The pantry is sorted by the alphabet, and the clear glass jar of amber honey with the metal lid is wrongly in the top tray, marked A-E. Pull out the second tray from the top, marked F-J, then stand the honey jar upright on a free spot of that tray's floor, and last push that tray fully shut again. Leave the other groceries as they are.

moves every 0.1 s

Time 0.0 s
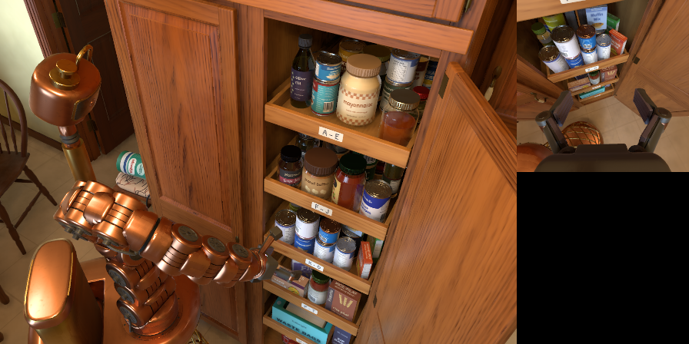C542 R516736422560563550566496425096e429662393

hold
R500497500
R500490500e500491500
R500482500e500482500
R500476500e500476501
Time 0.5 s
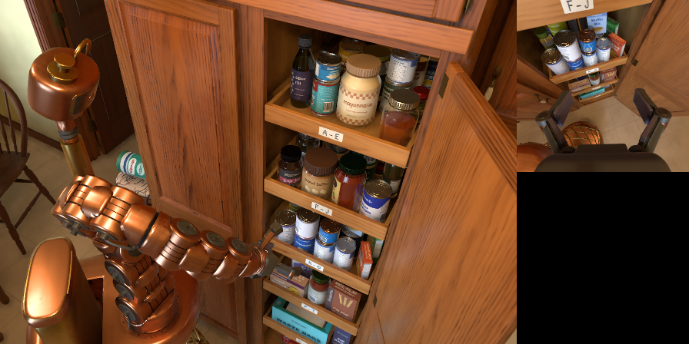C542 R516732421560563549566496425096e428658393

R500474500e499475503
R500476500e500477501
R500479500e500479499
R500485501e502482495
hold
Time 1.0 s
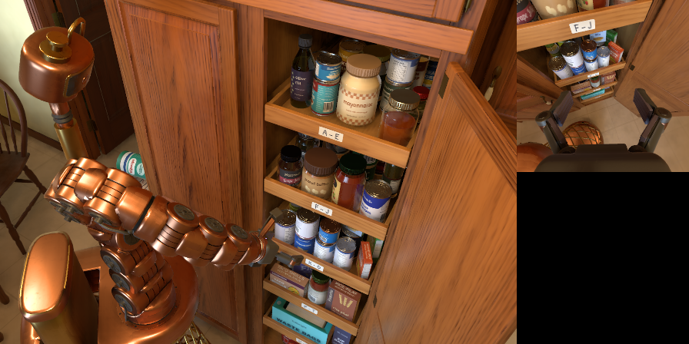C542 R516720422560563550566496425096e428647393

hold
hold
hold
hold
hold
R501500500499499500500
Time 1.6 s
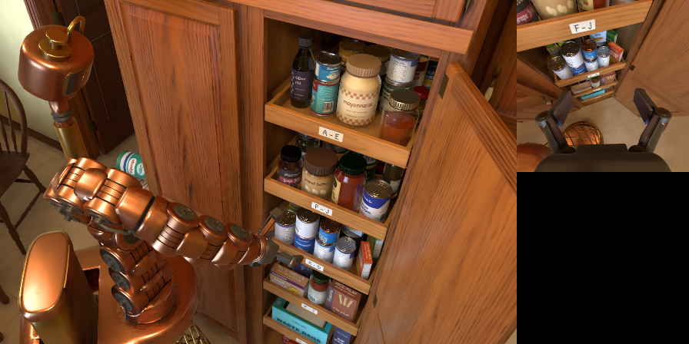C542 R516720422560563550566496425096e429646393

R501500501498497500494
R503499504496494499500
R504497506495491498487
R506495508493488497500
R508495509491486496490
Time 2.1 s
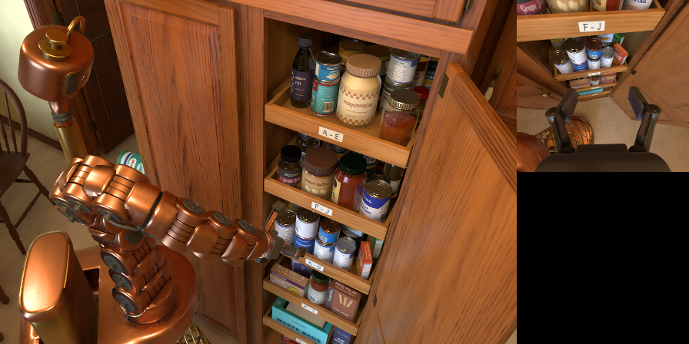C542 R518719424554566552577488437082e433644393

R509494510490486495500
R509493510490485494489
R508494511490485495500
R509494511491485495489
R509494510491485495500
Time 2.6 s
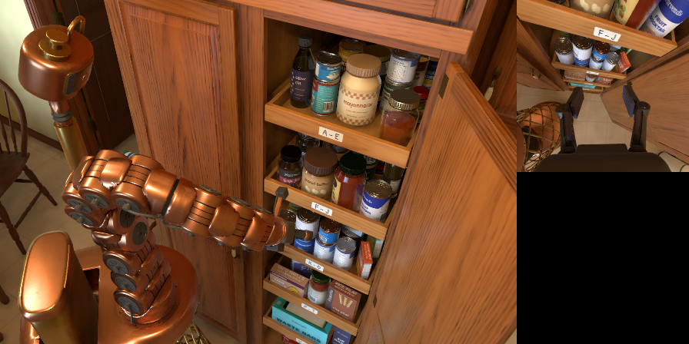C542 R522715430545572553588471463062e441641397

R509495510491485495488
R509495510490485495500
R509494510490485495488
R509494510490485495500
R509494511490485495489
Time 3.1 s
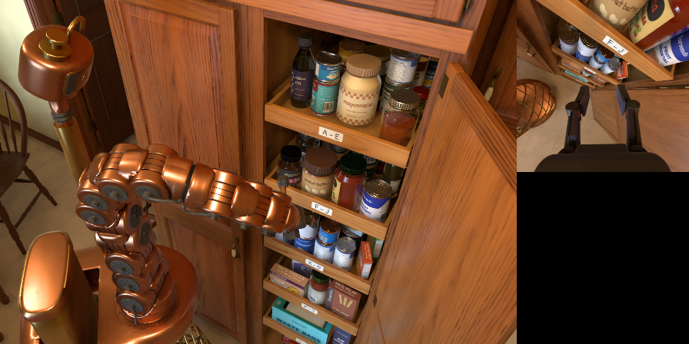C542 R527713435537578550591460495045e449638401

R509494511491485495500
R509495511491484495489
R509496510490484495500
R510494510490485495492
R509494510490485495500
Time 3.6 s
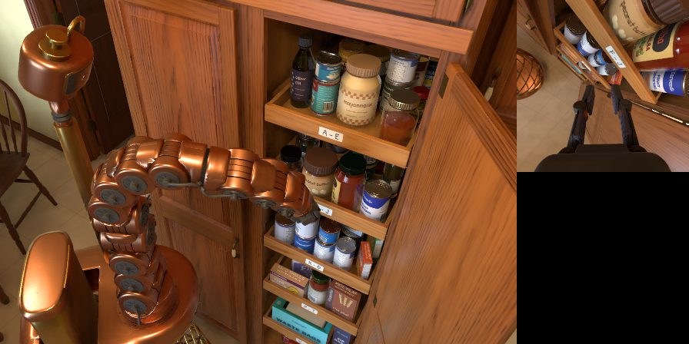C542 R532709440530584545585454528028e456636408

R509495510490485495500
R509494510491485495500
R510494511491485495500
R510495511490485495500
R509495511490485495500
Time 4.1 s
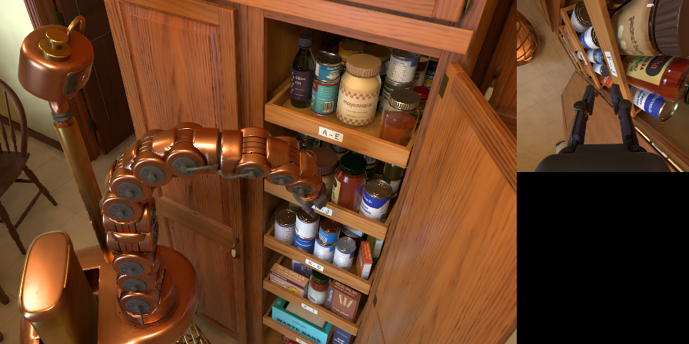C542 R537706446526589537569456558028e462635415

R509495510490485495500
R509495510491486495500
R509495509492488496500
R507497507494490497500
R504499505496493498500
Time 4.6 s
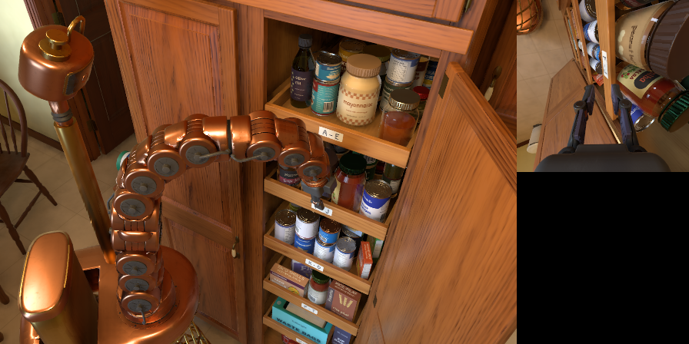C542 R541704450525592530551462577028e467635423

R502499503497495499500
hold
hold
hold
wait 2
R500503503
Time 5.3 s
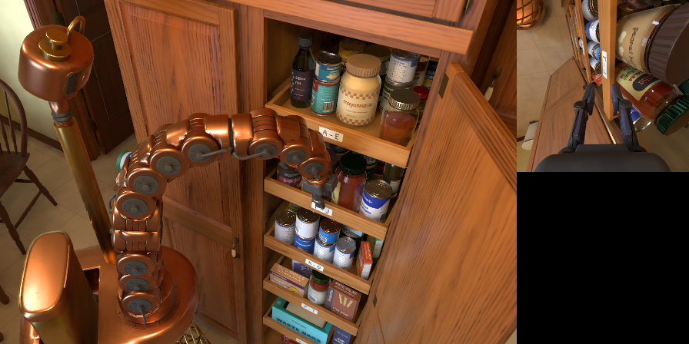C542 R541704451524593529548463579028e468635424

R501507507
R502513513
R502519517
R503523518
R504523516
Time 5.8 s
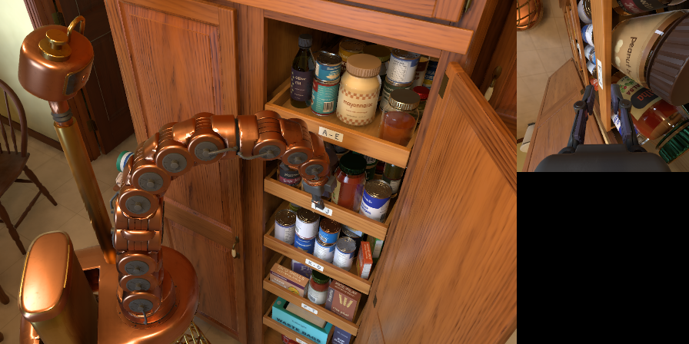C542 R542712458524593528548463579028e471637429

R504520511
R503516507
R504512504500500499500
R503509503
R501506502
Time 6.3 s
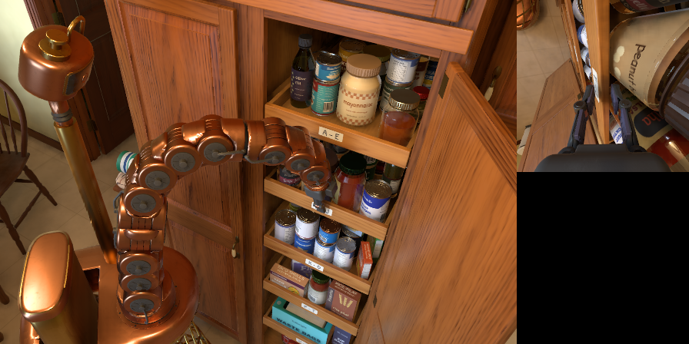C542 R544719461525593528548463579028e474641431

hold
hold
R500500499500500500472
hold
hold
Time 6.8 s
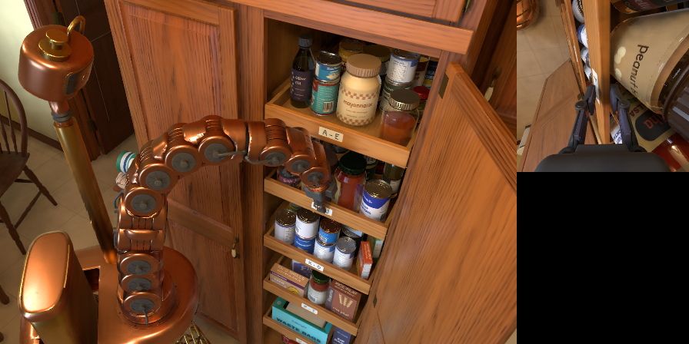C542 R544720462525593529548463579022e474641431

hold
hold
hold
hold
hold
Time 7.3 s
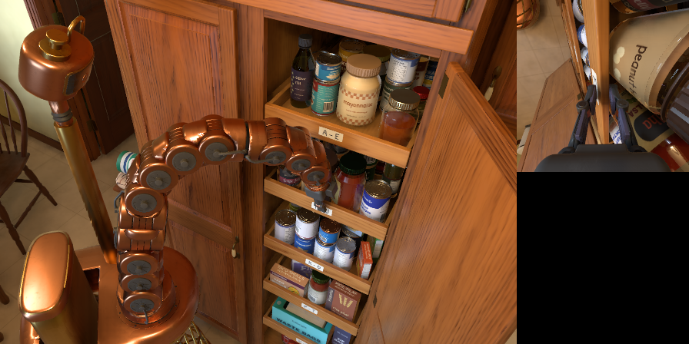C542 R545720462525593528548463580021e474641432

R496500495
R493501490
R489500483
R486500479
R482500471
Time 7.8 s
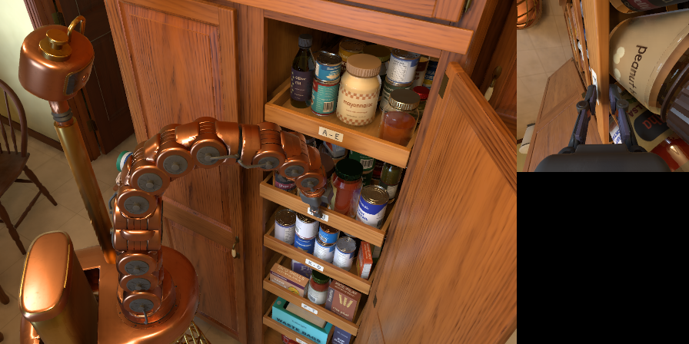C542 R540720455525593528548463580021e471640428

R478500464
R473500456
R471500452
R470500451
R470500451
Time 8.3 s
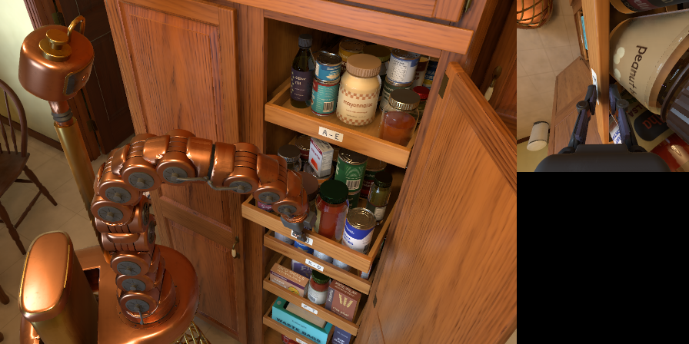C542 R527720433525593528548463580021e458637412

R470500451
R470500451
R470500452
R470500452
R470500451
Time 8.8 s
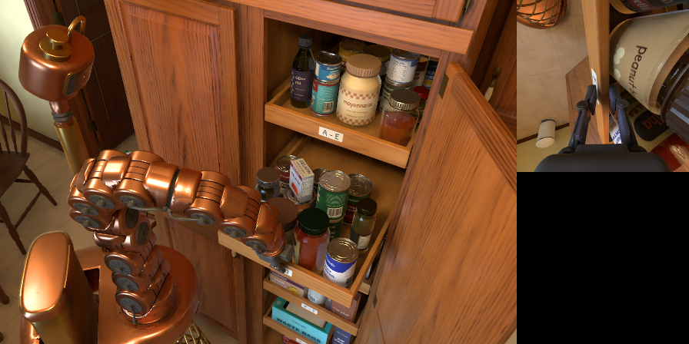C542 R512720408525593528548463580021e443638396

R470500452
R470500452
R471500453
R472500456
R476500461
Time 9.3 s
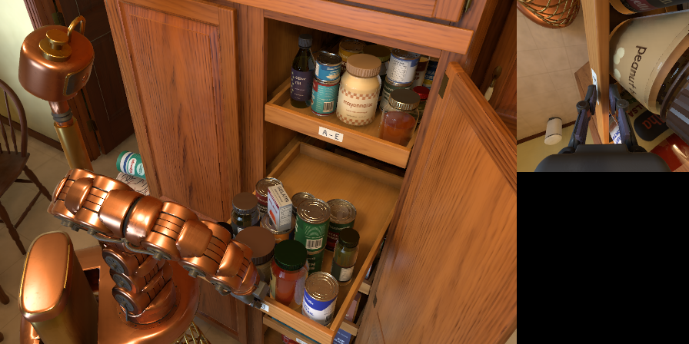C542 R497720383525593528548463580021e429641382

R481500470
R485500478
R489500485
R492500489
R495500494
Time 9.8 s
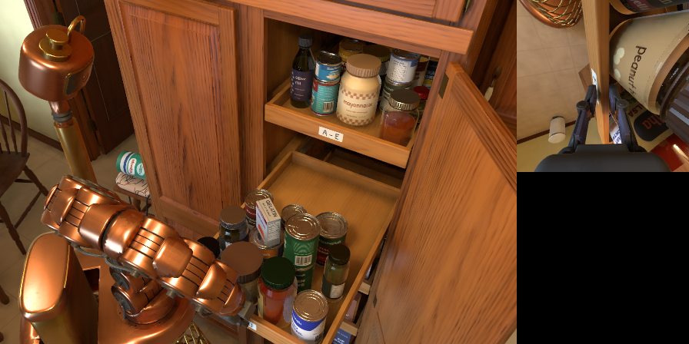C542 R491720373525593528548463580021e423642376

hold
hold
hold
R499500501501500500515
R499500501501500500507
R501500501
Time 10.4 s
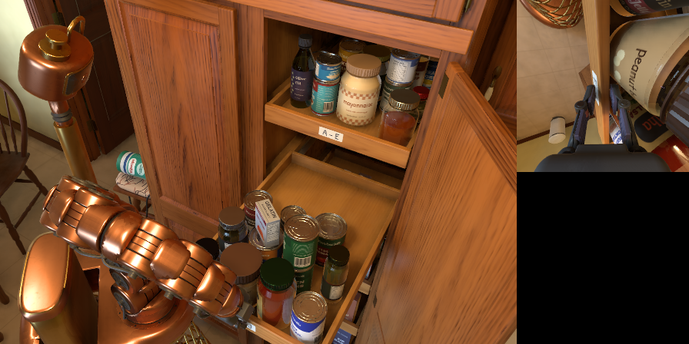C542 R490720373525593528548463580028e422643376

hold
hold
hold
hold
R499495498
R497489497
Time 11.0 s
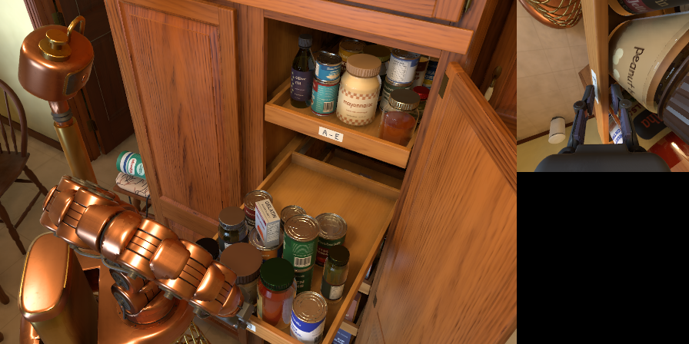C542 R490719373525593529548463579028e422643376

R494479494
R492470491501501500500
R492461488505506499500
R492454487510511498500
R493451489513513498500
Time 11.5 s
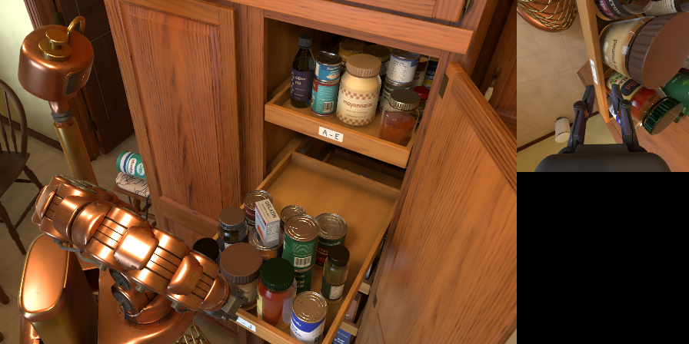C542 R486699368531589534555455570028e417639375

R497450493514514498503
R504451500514514498500
R511454506515514498511
R519459513516514499500
R525462518516514499513
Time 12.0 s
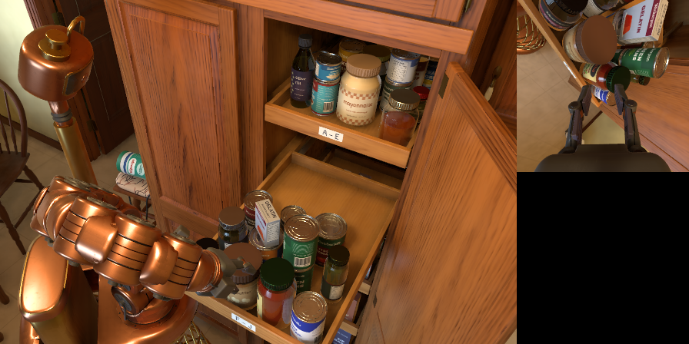C542 R490676370543578546567439541041e415635373

R531466524516513500500
R534468527516513501512
R538470530517513501500
R539471532517512501512
R541473535517512502500
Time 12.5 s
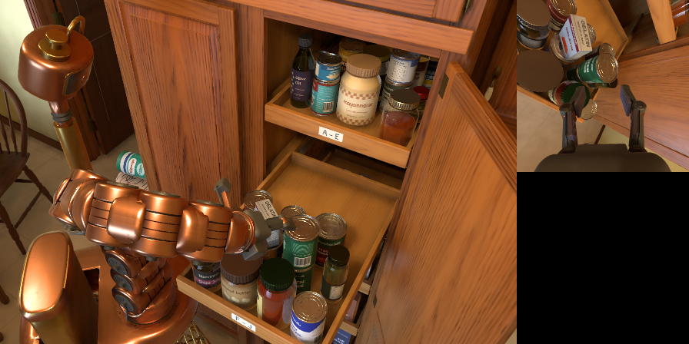C542 R509660385552566555575434508061e424631375

R541475536517512502512
R541476538517511502500
R540477538518511502512
R540479538518511503500
R540479539517511503510
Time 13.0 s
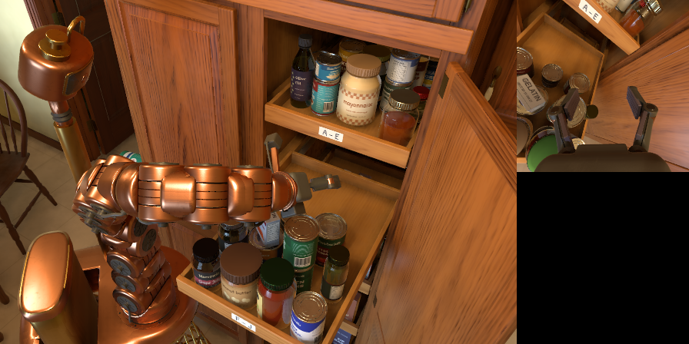C542 R529648404559552562578442475079e437629382

R540480540517510503500
R539480541517510502500
R539480541518510502500
R538480541518511503500
R537480541518511503500
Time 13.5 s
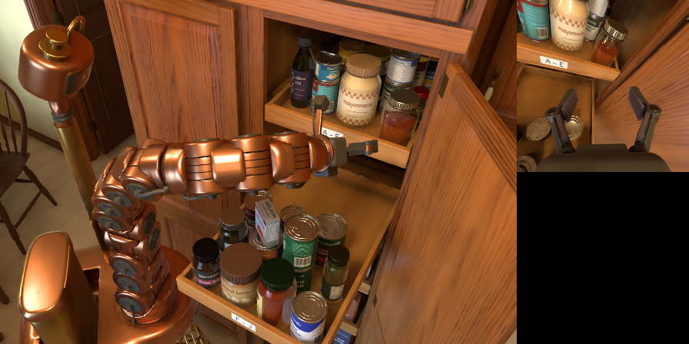C542 R549638425566538565575460447083e450628392

R534480541517510503500
R530483536516509502500
R525486530513508502500
R517491521510506501500
R511494513507504500500
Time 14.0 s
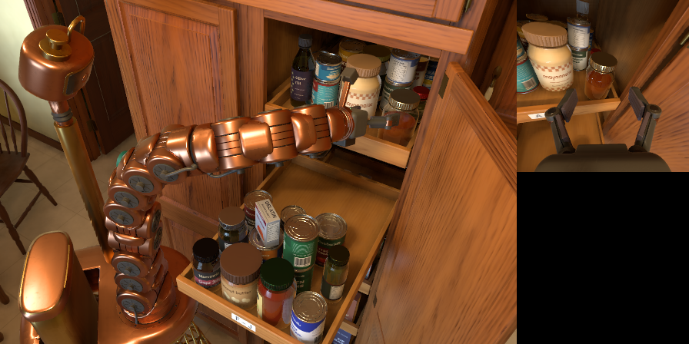C542 R562630441572528563569476432083e458628403

R505498505
hold
hold
hold
hold
R503500503501501501500
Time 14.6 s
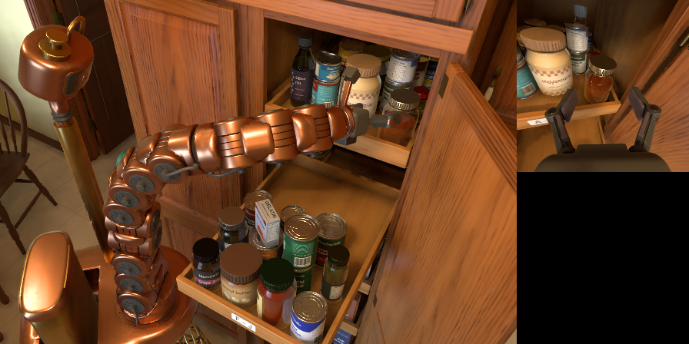C542 R562630442573526563568477430083e458628404

R507499507503502501500
R512497515506503502500
R517495521509505502500
R524496528511506503500
R528499530512507503500
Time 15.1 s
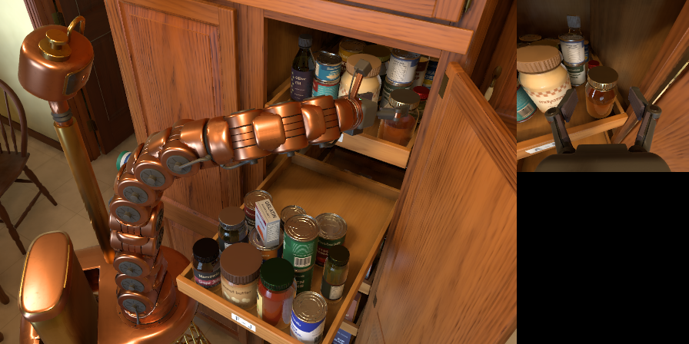C542 R570629450576522561564489424083e464629410

R529503526510506502500
R525507519507504501500
R522509513504503500500
R518509511503502500500
R511506508
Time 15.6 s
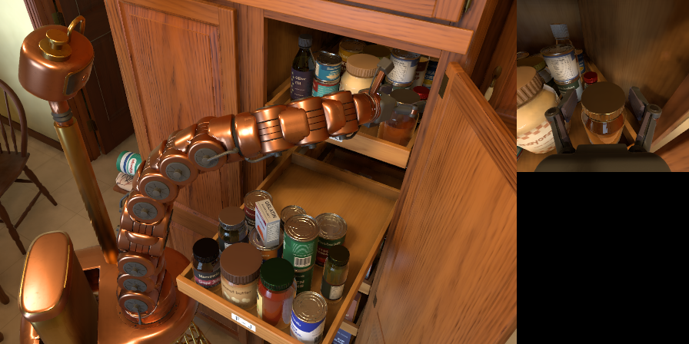C542 R583632460579518558559499420083e474633418

R507504504
R503502502
hold
hold
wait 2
R500500499500500500469
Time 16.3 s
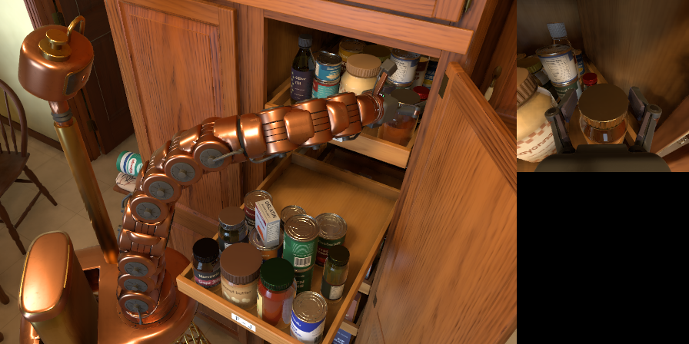C542 R584633462579517558559500419083e476634419

hold
hold
hold
hold
hold
